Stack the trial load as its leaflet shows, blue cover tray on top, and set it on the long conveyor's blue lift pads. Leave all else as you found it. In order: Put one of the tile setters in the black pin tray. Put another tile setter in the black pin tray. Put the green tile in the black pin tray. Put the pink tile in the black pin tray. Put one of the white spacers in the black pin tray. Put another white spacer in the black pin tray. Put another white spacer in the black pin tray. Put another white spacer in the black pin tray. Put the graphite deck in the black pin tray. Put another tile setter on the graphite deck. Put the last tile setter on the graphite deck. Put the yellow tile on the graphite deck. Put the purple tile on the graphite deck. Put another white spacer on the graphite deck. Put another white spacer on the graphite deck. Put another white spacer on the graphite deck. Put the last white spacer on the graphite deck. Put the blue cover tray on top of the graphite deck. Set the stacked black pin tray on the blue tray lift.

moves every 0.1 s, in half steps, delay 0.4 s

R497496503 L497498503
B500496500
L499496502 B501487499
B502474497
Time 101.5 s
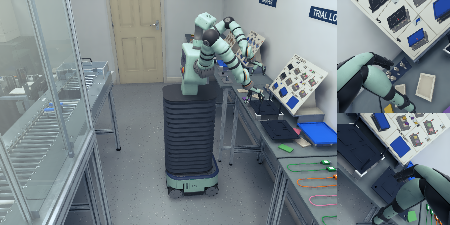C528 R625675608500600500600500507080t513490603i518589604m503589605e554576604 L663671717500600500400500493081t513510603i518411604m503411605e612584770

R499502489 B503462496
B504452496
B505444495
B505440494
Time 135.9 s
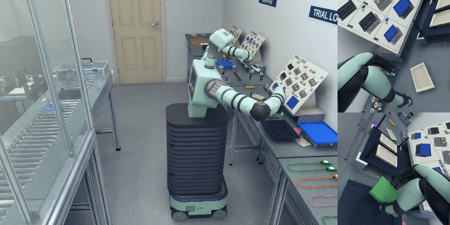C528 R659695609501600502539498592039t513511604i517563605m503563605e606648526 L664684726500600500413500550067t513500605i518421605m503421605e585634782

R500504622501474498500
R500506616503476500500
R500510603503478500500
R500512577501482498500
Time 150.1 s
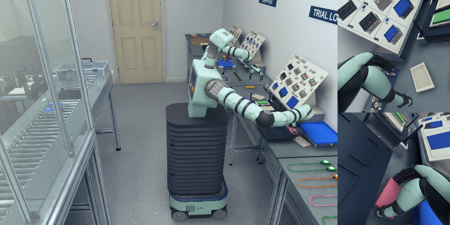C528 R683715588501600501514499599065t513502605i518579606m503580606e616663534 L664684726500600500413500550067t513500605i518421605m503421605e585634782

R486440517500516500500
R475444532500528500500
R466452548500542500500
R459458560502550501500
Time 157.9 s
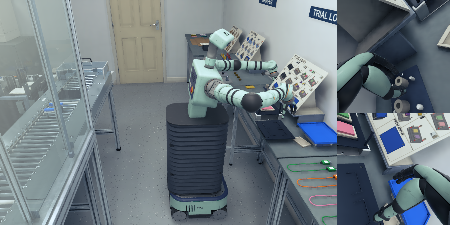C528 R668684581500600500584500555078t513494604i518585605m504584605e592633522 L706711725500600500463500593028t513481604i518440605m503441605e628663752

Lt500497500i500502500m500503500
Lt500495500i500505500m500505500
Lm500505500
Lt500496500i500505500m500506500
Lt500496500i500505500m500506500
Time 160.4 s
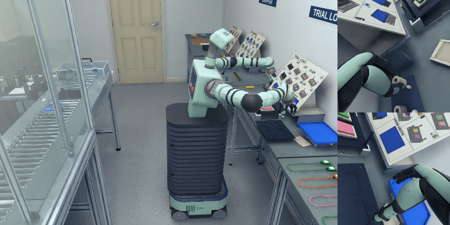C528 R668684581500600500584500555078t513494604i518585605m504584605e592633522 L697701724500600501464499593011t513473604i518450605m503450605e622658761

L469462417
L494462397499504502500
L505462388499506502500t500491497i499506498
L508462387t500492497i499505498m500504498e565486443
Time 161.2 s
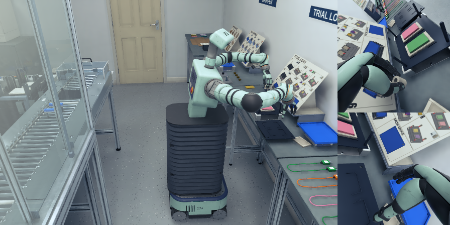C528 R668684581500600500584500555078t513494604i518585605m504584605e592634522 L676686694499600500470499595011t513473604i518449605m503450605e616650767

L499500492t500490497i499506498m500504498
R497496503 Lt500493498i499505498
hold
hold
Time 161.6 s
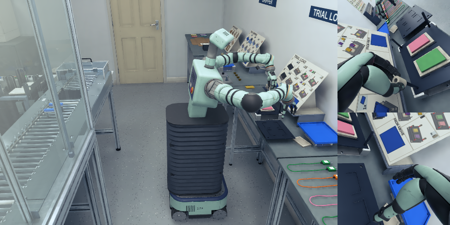C528 R668684581500600500584500555078t513494604i518585605m504584605e592633522 L677683678499600501471499596011t513473604i518450605m503450605e626648757

L496500502498500499500i499504499
L497502503497500497500
L499506502496500499500
L499512502
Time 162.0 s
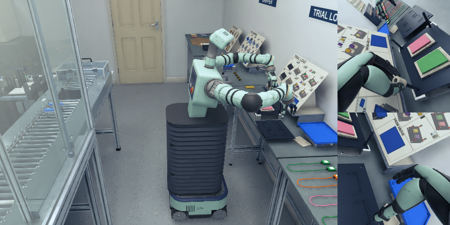C528 R668684581500600500584500555078t513494604i518585605m504584605e592633522 L677683678500600500471500596011t513473604i518450605m503450605e627648756

L499520502498500499500
L497528500
L496538502
L497548503
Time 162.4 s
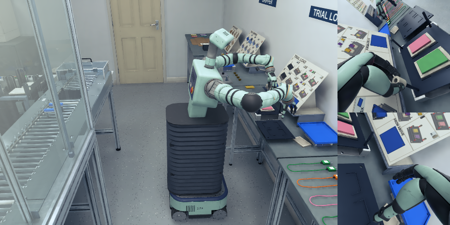C528 R668684581500600500584500555078t513494604i518585605m504584605e592633522 L677685678500600498471502596011t513473604i517449605m503450605e626650757

L497550500
L497546500t500491497i500506498
L499532502
L497516503
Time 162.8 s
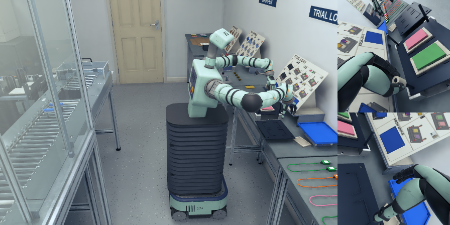C528 R668684581500600500584500555078t513494604i518585605m504584605e592633522 L677692678501600498471502596011t513473604i517449605m503450605e625654757

L497504500t500492498i500505499
hold
Li499505498
hold
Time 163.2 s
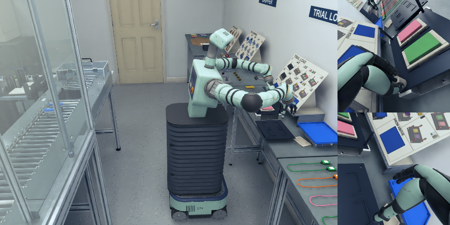C528 R668684581500600500584500555078t513494604i518585605m504584605e592633522 L677702678501600498471502596011t513473604i518449605m503450605e625660757

Lt500494498i499503498m501503499
Lt500498500i500501500m500501500
Lt500501500i501500501m500499500
Lt500501500i501499501m500499500
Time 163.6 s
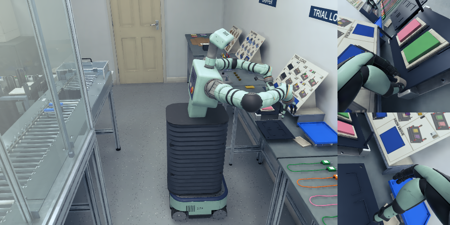C528 R668684581500600500584500555078t513494604i518585605m504584605e592633522 L677702678501600498471502596011t513473604i518450605m503450605e625660757

Lt500502500i500498500m500498500
Lt500502500i500497500m500497500
Lt500506500i500493500m500492500
Li500493500m500492500
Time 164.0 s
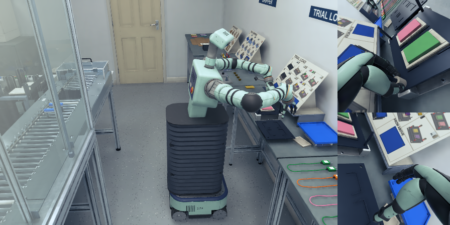C528 R668684581500600500584500555078t513494604i518585605m504584605e592633522 L677702678501600498471502596013t513475604i518448606m503449606e625660757

Lt500504500
hold
hold
Li499500500
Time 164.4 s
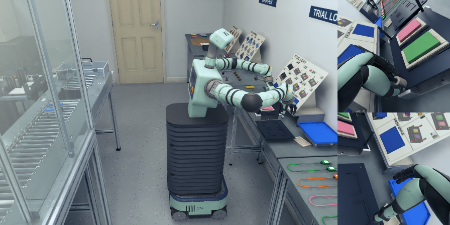C528 R668684581500600500584500555078t513494604i518585605m504584605e592633522 L677702678501600498471502596022t512478604i518444606m503444606e625660757

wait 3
L496486502
L496472502
L499452502
L499434502
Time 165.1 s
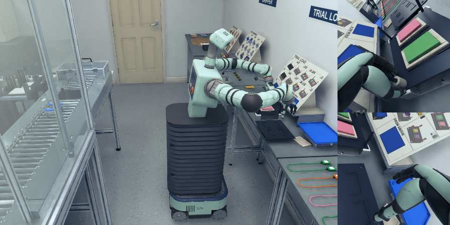C528 R668684581500600500584500555078t513494604i518585605m504584605e592633522 L677702678501600498471502596028t512481604i517440606m503440606e625660757

L499426502
L498426506
L496444529
L497466556500498500500
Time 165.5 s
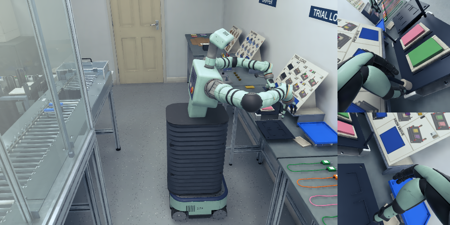C528 R668684581500600500584500555078t513494604i518585605m504584605e592633522 L677695678501600498471502596028t512481604i517440606m503440606e625657757

L498492588500496500500
L498512612502496501500
L501524620502496501500
L507530617502496501500
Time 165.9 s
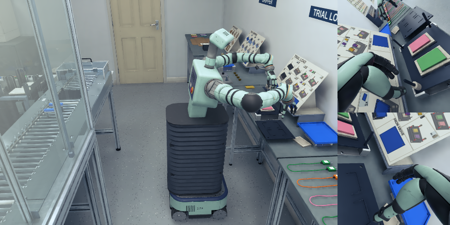C528 R668684581500600500584500555078t513494604i518585605m504584605e592633522 L677681682501600498471502596028t512481604i517440606m503440606e624649759

L527536603502496501500
L550542589502496501500
L573552574503496500500
L587558562503496500500
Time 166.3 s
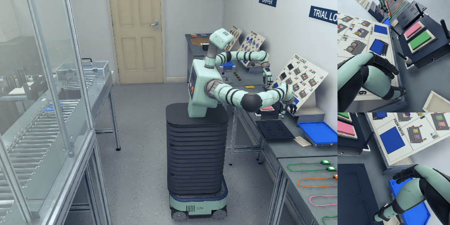C528 R668684581500600500584500555078t513494604i518585605m504584605e592633522 L678685706501600498468502595028t512481604i517440606m503440606e614649769

L590556555503496500500
L584552549504496498500
L561538537504496498500
L537524522
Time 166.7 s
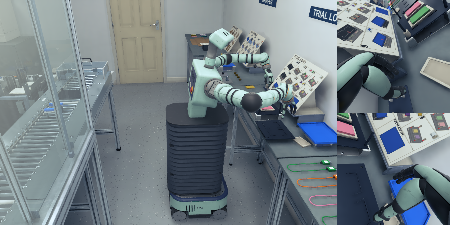C528 R668684581500600500584500555078t513494604i518585605m504584605e592634522 L690695725500600498466502594028t512481604i517440606m503440606e613655769

L516510509504498498500
hold
hold
hold
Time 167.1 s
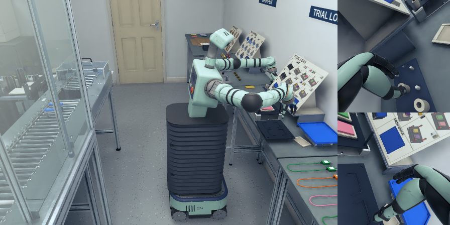C528 R668684581500600500584500555078t513494604i518585605m504584605e592633522 L706706735499600498463501593028t512481604i517440606m503440606e627660754

L498504499
L498512499501500498500
L496520499
L496522499
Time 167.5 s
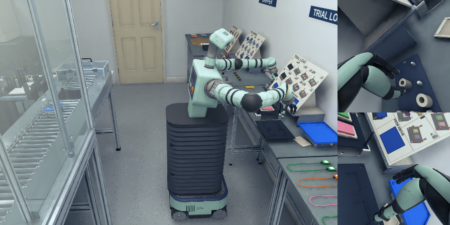C528 R668684581500600500584500555078t513494604i518585605m504584605e592633522 L708707736499600500463500593028t512481604i517440606m503440606e630660750

L496514499
L496508499
hold
hold
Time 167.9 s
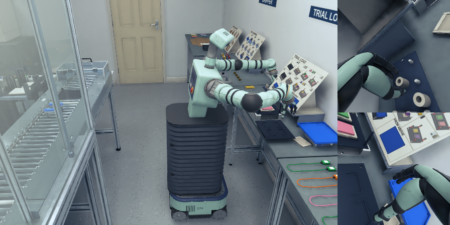C528 R668684581500600500584500555078t513494604i518585605m504584605e592633522 L708711736500600500463500593028t512481604i517440606m503440606e630661749

hold
hold
hold
L496496499
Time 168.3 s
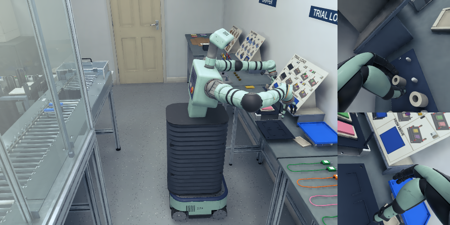C528 R668684581500600500584500555078t513494604i518585605m504584605e592633522 L708713735500600500463500593028t512481604i517440606m503440606e630663748

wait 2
L494496500t500497500i500504500m501504500
Lt500495500i500506500m501506500
hold
Lt500496500i500506500m500506500
Lt500496500i500506500m500506500
Li500506500m500506500
Lt500501500i500501499m500506499
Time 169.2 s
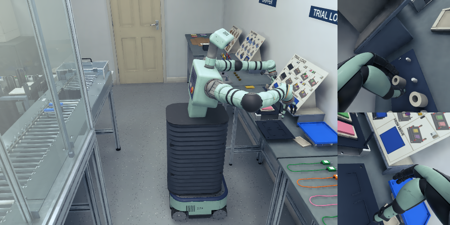C528 R668684581500600500584500555078t513494604i518585605m504584605e592633522 L708713736500600500463500593024t512479604i517443606m504443606e630663749

Lt500498499i500503499m500501499
Lt501491498i500506498m500502499
Lt501487497i500507498m500501499
Lt501490498i500506498
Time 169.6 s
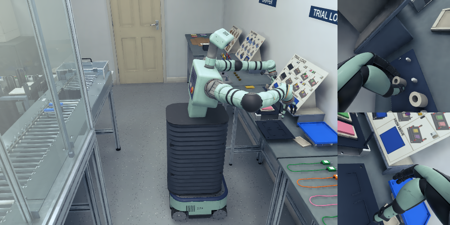C528 R668684581500600500584500555078t513494604i518585605m504584605e592633522 L708713735500600500463500593014t512476605i517449606m504449606e630663749

Lt501490498i499507498m500503499
Lt501491497m500503498
Lt501490497
L496494499i500508497
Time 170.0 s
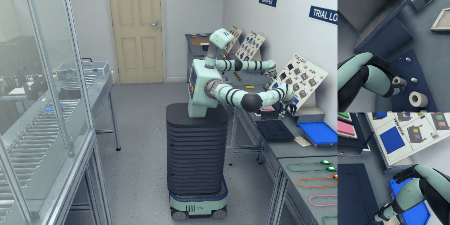C528 R668684581500600500584500555078t513494604i518585605m504584605e592633522 L708713736500600500463500593012t513475604i518450606m504450606e630663749

L490486494
L478476489e482490532
L459458477500502500500
L438442465t501488496i499508497m500504499
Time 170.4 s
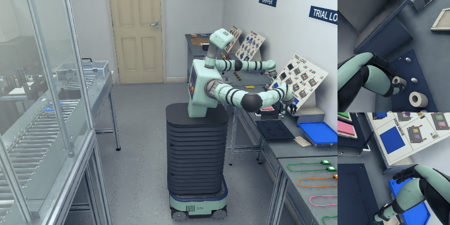C528 R668684581500600500584500555078t513494604i518585605m504584605e592633522 L708713735500600500463500593012t513474604i517450606m503450605e630663749

L420434455t501487496i499509497
L413432448497504500500
L415432442
L420436436
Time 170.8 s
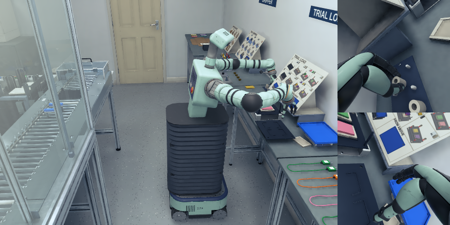C528 R668684581500600500584500555078t513494604i518585605m504584605e592633522 L703708733500600501463499593011t513474604i518451605m503450605e625660757

L439448423497504503500
L461460408
L483472392499504502500
L496480383
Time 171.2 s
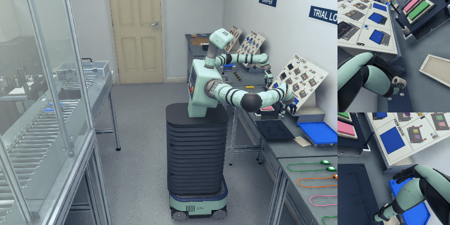C528 R668684581500600500584500555078t513494604i518585605m504584605e592633522 L686694721501600501465499594011t513474604i518450605m503450605e612653770

L499482380
L499482380498502499500e562492435
L499482380498504499500e560490428
L499482380
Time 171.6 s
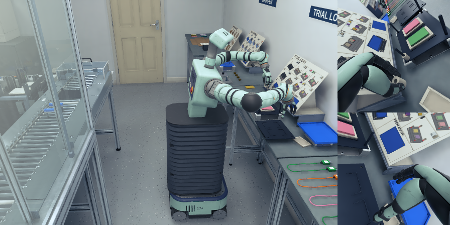C528 R668684581500600500584500555078t513494604i518585605m504584605e592634522 L677685701500600501467499594011t513474604i518451605m503450605e615649768

L500482378498502499500
L500484381498502499500
L500484381498502499500
L501486387498502499500
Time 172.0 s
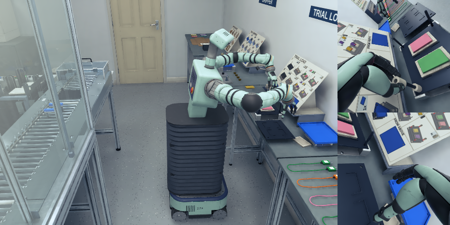C528 R668684581500600500584500555078t513494604i518585605m504584605e592634522 L677682675500600501469499595011t513474604i518451605m503450605e628648754

L499498406498502499500
L498510432
L499516465
L499516489
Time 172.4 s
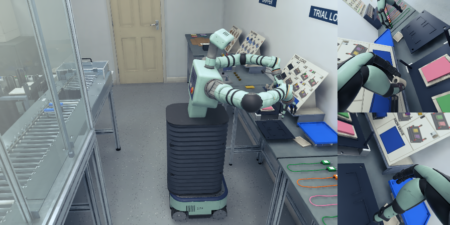C528 R668684581500600500584500555078t513494604i518585605m504584605e592634522 L678679648499600501470499595011t513474604i518451605m503450605e639645734

L498508499
hold
L497498503
hold
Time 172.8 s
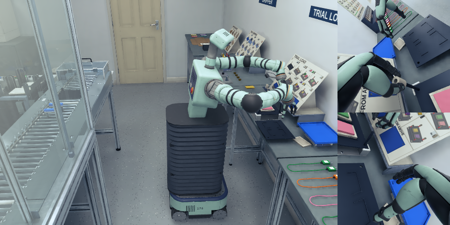C528 R668684581500600500584500555078t513494604i518585605m504584605e592634522 L678681632500600501471499596011t513474604i518451605m503450605e642646720

hold
L499498502498500499500
L499502502
L497506503497502500500
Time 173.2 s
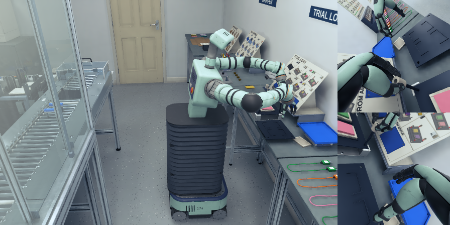C528 R668684581500600500584500555078t513494604i518585605m504584605e592634522 L678683632500600501471499596011t513474604i518451605m503450605e642647720

L497512503
L499518502
L499526502
L497538503
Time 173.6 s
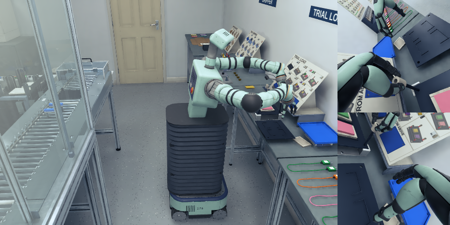C528 R668684581500600500584500555078t513494604i518585605m504584605e592634522 L678683631500600500471500596011t513474604i518451605m503450605e642647720

L496548502
L497550503498500499500
L497546503
L497532500
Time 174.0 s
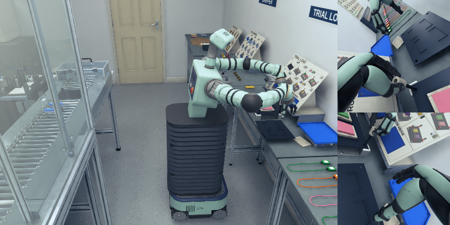C528 R668684581500600500584500555078t513494604i518585605m504584605e592634522 L679688631500600499472501596011t513474604i518451605m503450605e642651720

L497516500
Lt500487496m501505498
L497500503
hold
